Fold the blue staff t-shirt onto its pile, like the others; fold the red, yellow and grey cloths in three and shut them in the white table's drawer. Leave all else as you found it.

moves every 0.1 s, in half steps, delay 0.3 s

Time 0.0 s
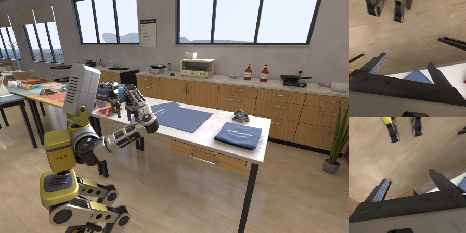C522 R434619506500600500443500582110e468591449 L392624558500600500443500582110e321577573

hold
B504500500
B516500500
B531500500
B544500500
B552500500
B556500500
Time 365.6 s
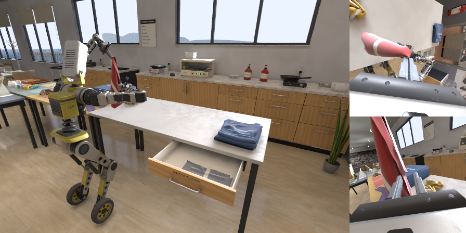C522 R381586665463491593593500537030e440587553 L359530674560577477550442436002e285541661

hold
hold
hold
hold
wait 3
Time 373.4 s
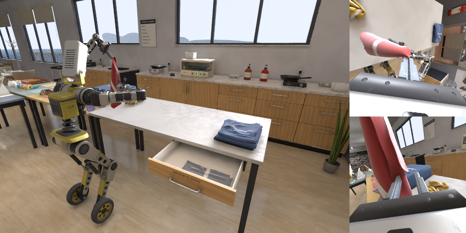C522 R373590676463491593593500537036e437589568 L359530674560577477550442436002e285541661

hold
hold
hold
hold
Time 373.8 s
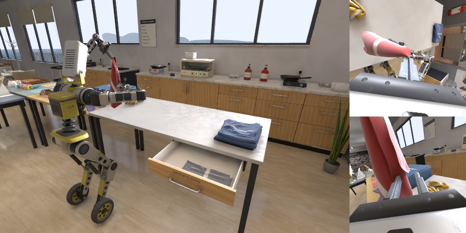C522 R373590676463491593593500537036e437589568 L359530674560577477550442436002e285541661

hold
hold
hold
hold
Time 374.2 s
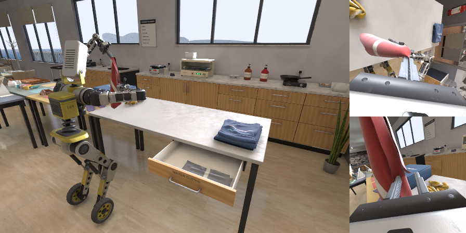C522 R373590676463491593593500537036e437589568 L359530674560577477550442436002e285541661

hold
hold
hold
hold
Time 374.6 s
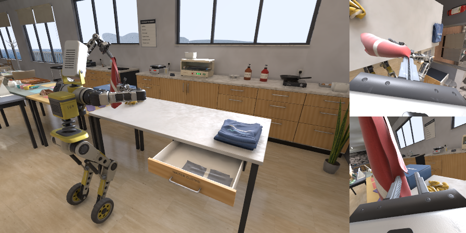C522 R373590676463491593593500537036e437589568 L359530674560577477550442436002e285541661

hold
hold
hold
hold
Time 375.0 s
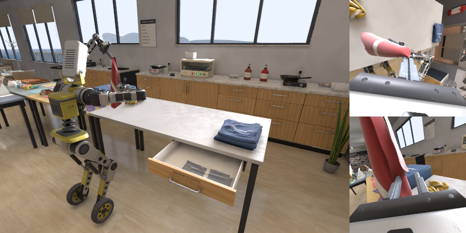C522 R373590676463491593593500537036e437589568 L359530674560577477550442436002e285541661

hold
R500494500
R501488503
R501484503
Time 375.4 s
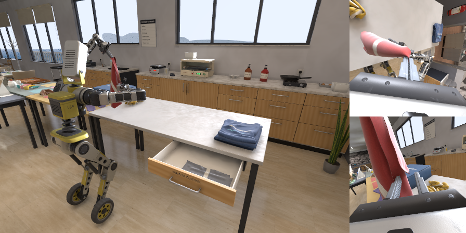C522 R373590676463491593593500537036e437589568 L359530674560577477550442436002e285541661

R501480504
R501478504
R501480503
R501486503
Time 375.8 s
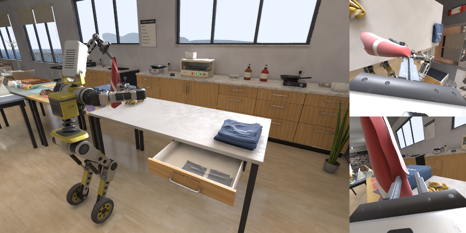C522 R373587677463491593593500537036e437587568 L359530674560577477550442436002e285541661

R501490503
hold
hold
hold
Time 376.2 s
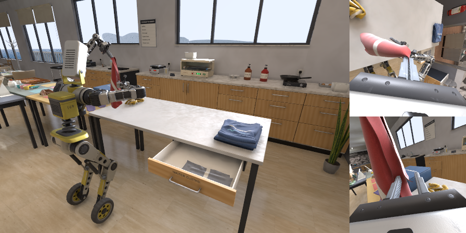C522 R373584678463491593593500537036e436584569 L359530674560577477550442436002e285541661

hold
hold
hold
hold
hold
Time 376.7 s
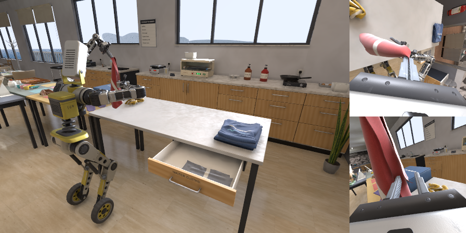C522 R373583678463491593593500537036e436583569 L359530674560577477550442436002e285541661

hold
hold
hold
hold
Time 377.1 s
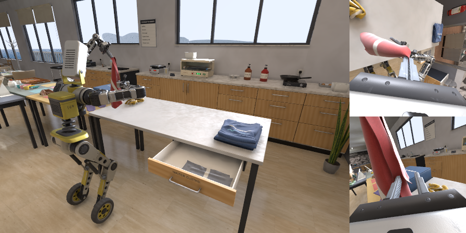C522 R373583678463491593593500537036e436583569 L359530674560577477550442436002e285541661

hold
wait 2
R502500501500500500491
R502500501500500500482
R502500501
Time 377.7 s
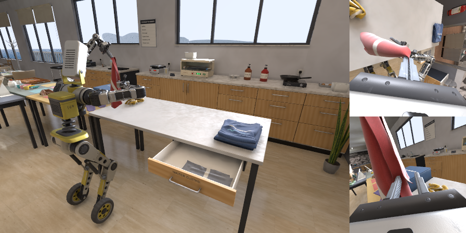C522 R373583678463491593593500537036e436583569 L359530674560577477550442436002e285541661

R502500501500500500492
R503500503
R503500503500500500495
R502500501500500500495
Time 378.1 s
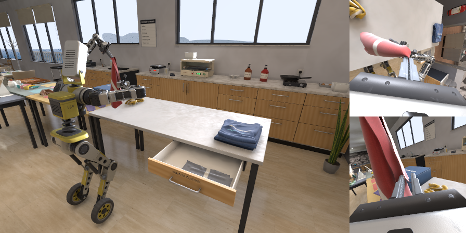C522 R374583678463491593593500537018e436583569 L359530674560577477550442436002e285541661

hold
hold
hold
hold
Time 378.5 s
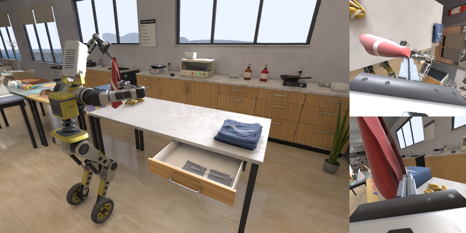C522 R374583678463491593593500537002e436583569 L359530674560577477550442436002e285541661

hold
hold
hold
hold
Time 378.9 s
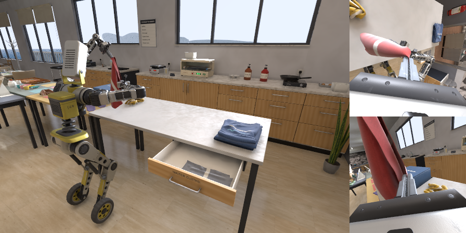C522 R374583678463491593593500537002e437583569 L359530674560577477550442436002e285541661

hold
hold
hold
hold
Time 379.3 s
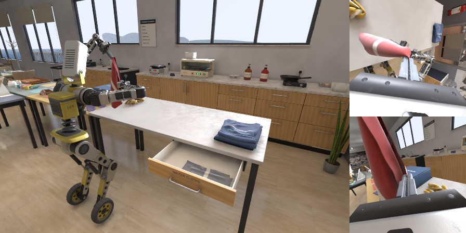C522 R374583678463491593593500537002e437583569 L359530674560577477550442436002e285541661

hold
hold
hold
hold
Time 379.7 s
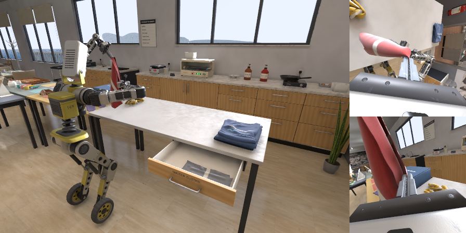C522 R374583678463491593593500537002e437583569 L359530674560577477550442436002e285541661

hold
hold
hold
hold
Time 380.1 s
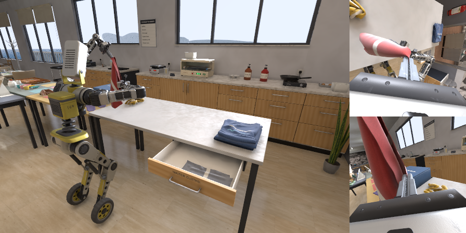C522 R374583678463491593593500537002e437583569 L359530674560577477550442436002e285541661

hold
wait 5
R505500493496498494500 L497502497506504502500
R512500485491498488500 L493504495509510503500
R518496474489498483500 L489506494513514505500
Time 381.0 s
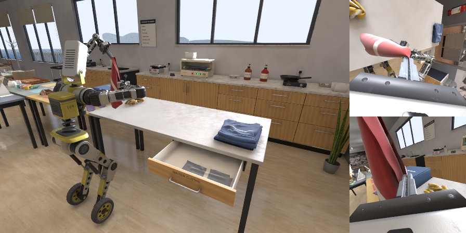C522 R374583678463491593593500537002e437583569 L359530674560577477550442436002e285541661

R519494469484498479500 L487510493517518506500
R522494467483498477500 L486512491519518507500
R519492469483496477500 L486510491519518507500
R519490469482498479500 L486510493519520507500
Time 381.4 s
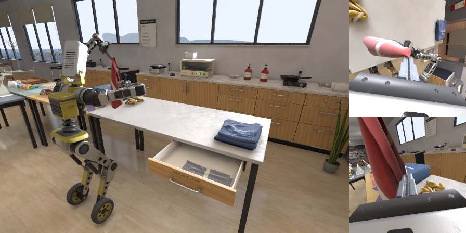C522 R377583675462499592592495538002e437576564 L358531673557579479547447429002e285541661

R519488471482498479500 L486510493519520507500
R517486470483498477500 L486510493519518507500
R517484470483498477500 L486510491521518507500
R515482469485498478500 L486510491521520507500e485490495
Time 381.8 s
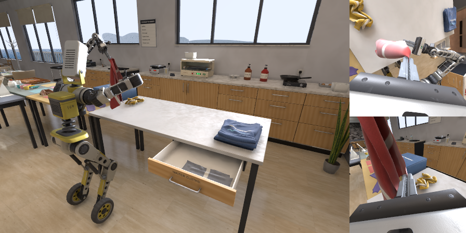C522 R381581668461518590590485541002e432557554 L355533671550585483538461416002e284541661

R513480470485496478500e451444470 L487510493519520507500e482486491
R511480470483496477500e463464472 L486510493519518507500e480486491
R512482472483498477500e471474475 L486510491519518507500e480488491
R512480472483498477500e471476479 L488510492519518507500e483492494
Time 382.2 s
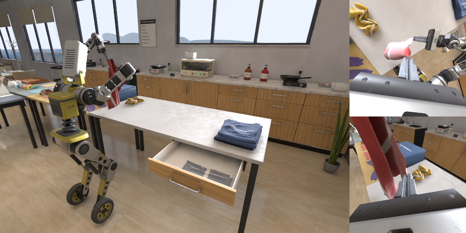C522 R385578661464536586586476546002e421540545 L352536669543589490526476407002e281540660

R510478472483498477500e472478482 L487510493519520507500e483492494
R507476473483498477500e476482485 L486510493519520507500e480490491
R504474472482498479500e484488490 L486510491519518507500e481492493
R503474473484498479500e493494495 L486510491519518507500e482492491
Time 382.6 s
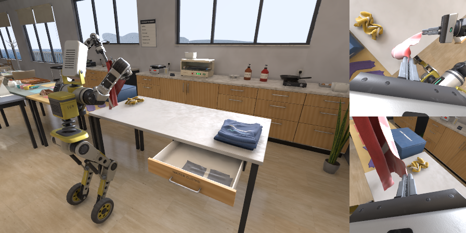C522 R387573654470552580579468552002e414533540 L349538668538592497514491401002e277537659

R502474475485496478500e494496500 L487510493518518509500e479488488
R500472475483496477500e492494504 L486510493519518507500e482492491
R500470475483498477500e489492507 L486510491519520507500e482498498
R498472476484498479500e488490509 L486510493519520507500
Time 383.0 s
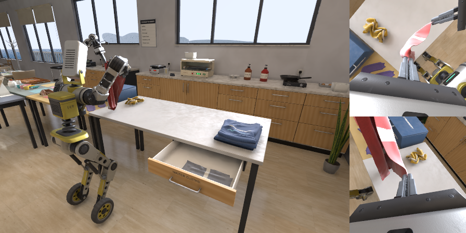C522 R389568648479567571573462557002e410530537 L345540666533594506499506400002e272535657

R496472475484496479500e487488512 L487510493519520507500
R495470477483496477500e487488519 L486510491519518507500
R493468478483498477500e486488523 L486510491519518507500
R490468480482498479500e483488524 L486510493519520507500
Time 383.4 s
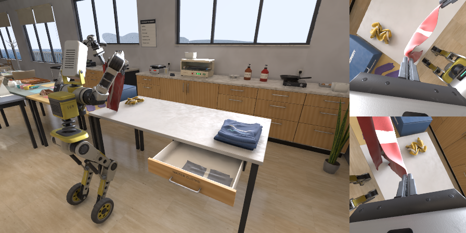C522 R389561642490578562564458564002e408529538 L342543664530594515484520403002e268534656

R490468480484498479500e481486525 L486510493519518507500
R489470483486498480500e482488526 L488508492516516508500
R490474486487496483500e486492527 L490508492514516507500
R493480489488498485500e488494521 L491508495511512504500
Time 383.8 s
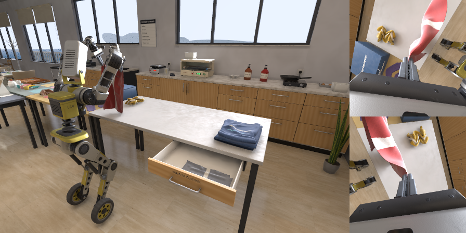C522 R387554637503586550556457571002e405526542 L339545663528593524468533411002e265535656

R494486492491500488500e490494516 L494504498508508503500
R495492496
L501500498502502501500
hold
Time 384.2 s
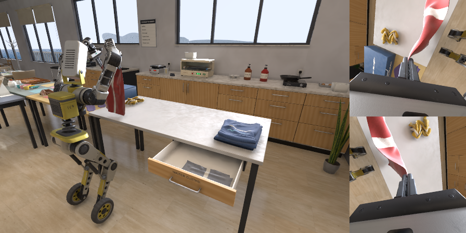C522 R385548634514590541548458577002e402524548 L337547661527591532457541419002e262535656

R500500500
hold
hold
hold
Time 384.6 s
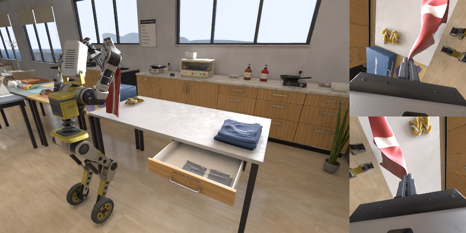C522 R385547633516590540547458577002e401524549 L337547661527590533455542421002e261535656

hold
hold
hold
hold
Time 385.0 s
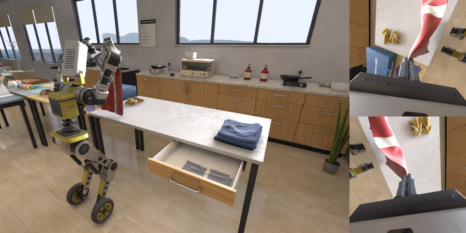C522 R385547633516590540547458577002e401524549 L337547661527590533455542421002e261535656

hold
hold
hold
hold
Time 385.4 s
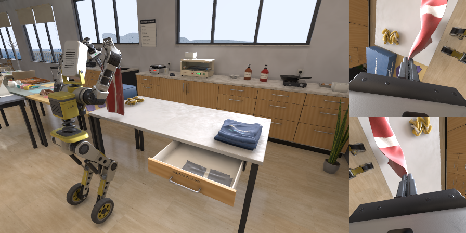C522 R384547633516590540547458577002e401524549 L337547661527590533455542421002e261535656

hold
hold
hold
hold
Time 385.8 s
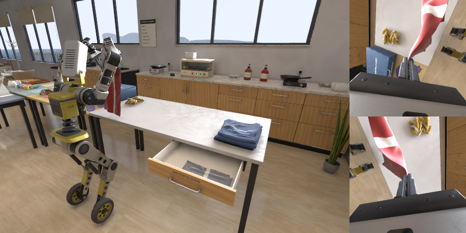C522 R385547633516590540547458577002e401524549 L337547661527590533455542421002e261535656

hold
hold
hold
hold
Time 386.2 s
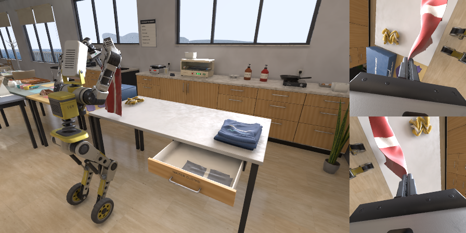C522 R385547633516590540547458577002e401524549 L337547661527590533455542421002e261535656

hold
hold
hold
hold
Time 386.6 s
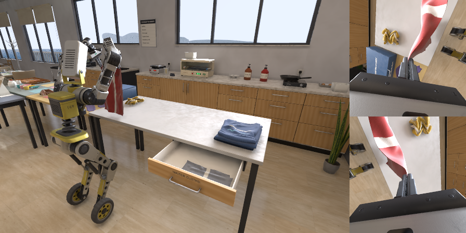C522 R384547633516590540547458577002e401524549 L337547661527590533455542421002e261535656

hold
hold
hold
hold
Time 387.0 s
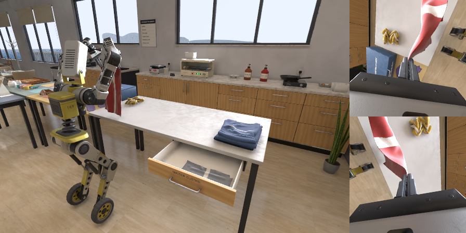C522 R384547633516590540547458577002e401524549 L337547661527590533455542421002e261535656

hold
hold
hold
hold
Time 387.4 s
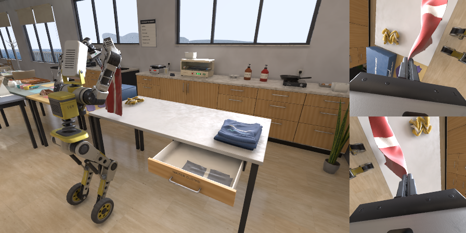C522 R384547633516590540547458577002e401524549 L337547661527590533455542421002e261535656

hold
hold
hold
hold
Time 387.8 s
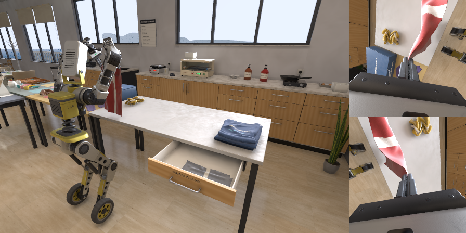C522 R384547633516590540547458577002e401524549 L337547661527590533455542421002e261535656

hold
hold
hold
hold
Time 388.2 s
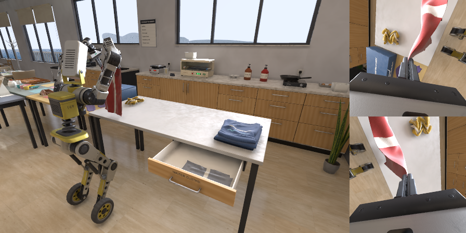C522 R384547633516590540547458577002e401524549 L337547661527590533455542421002e261535656

R499500496497500501500 L496500499499500502500
R500500494496500501500e508506507 L492500497497500503500
R501500492493500502500e513508511 L491500495494500504500
R500500489493500502500e511506510 L492500493494500504500e496492492
R498500487493500502500e508506507 L490500492495500507500e494490487
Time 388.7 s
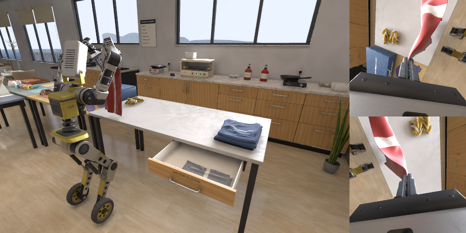C522 R384547633515591539548458577002e401524549 L336547661527591533455542421002e261535656

R499500485490500503500e507506509 L488500492495500507500e496492488
R500500487490500503500e507506511 L489500494494500506500e498494493
R500500489493500502500e507504509 L491500495494500504500
R501500492496500501500 L493500495497500503500
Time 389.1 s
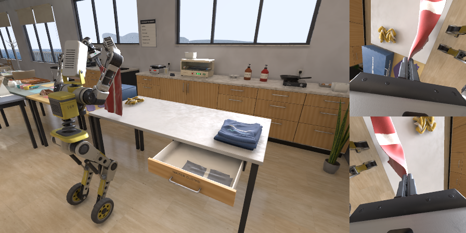C522 R384547630514593535548463580002e403525551 L334547659523593529454537419002e261534654

R500500494496500501500 L495500496497500503500
hold
hold
hold
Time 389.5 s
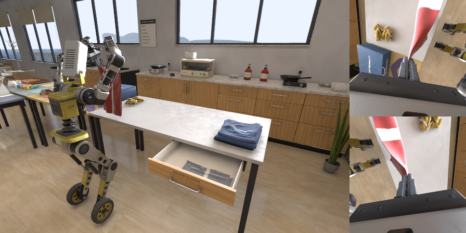C522 R384547628513595529549468581002e405526552 L332547658520595526453532418002e261533653

hold
hold
hold
hold
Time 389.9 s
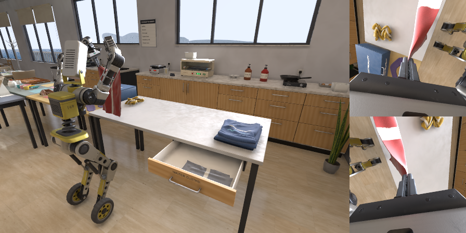C522 R384547627513595528549469582002e405526553 L332547658519595525452531418002e261533653

hold
hold
hold
hold
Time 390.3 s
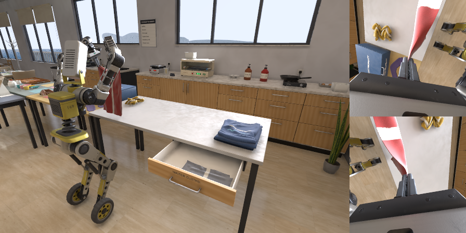C522 R384547627513595528549469582002e405526553 L332547658519595525452531418002e261533653

B498500504
B495500509
B491500516
B488500523
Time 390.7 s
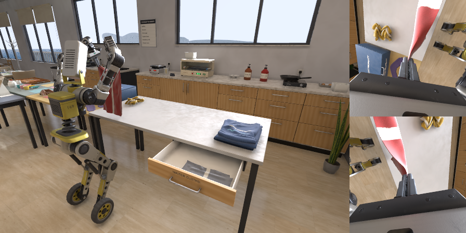C522 R384547628513595528549469582002e405526553 L332547658519595525453531418002e261533653

B484500529
L498500499 B481499535
R498498499 B478499541
B475499546
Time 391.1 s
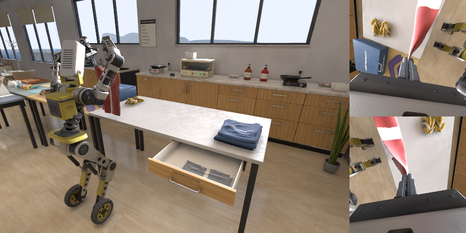C522 R378547628511595529544469585002e403526554 L324547655517595526457531415002e255533648

B472499551
R498500499 L498498499 B469498557
B467498562
B465498566
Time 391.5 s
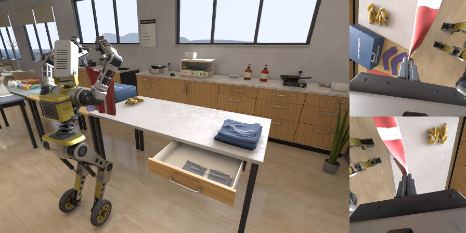C522 R364547627507595530532469590002e399526557 L307547647514595528469531410002e240533632

B462498569
B460497572
B459497575
L501500498 B458497578
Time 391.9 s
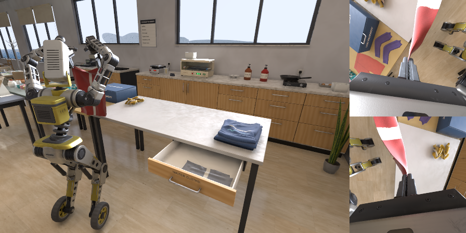C522 R344547623501595531514469594002e393526561 L285547631508595530487531406002e223533604

B457497580
B457496582
B456496582
B456497582
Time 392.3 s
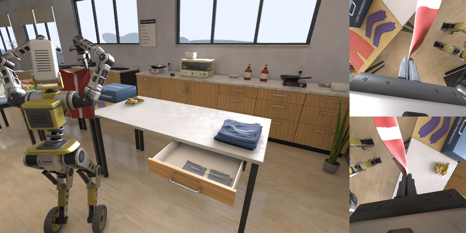C522 R322547612494595530491469595002e384526563 L262547606501595531510531405002e209533566

R500500500 B456497582
B456497582
B456497580
L502500501499498502500 B458497578
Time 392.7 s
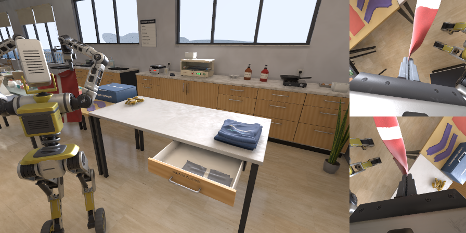C522 R302547595486595528468469589002e374526564 L246547574493595530533531411002e204533521

L500500500 B459497576
B461497573
B462497570
B464498566
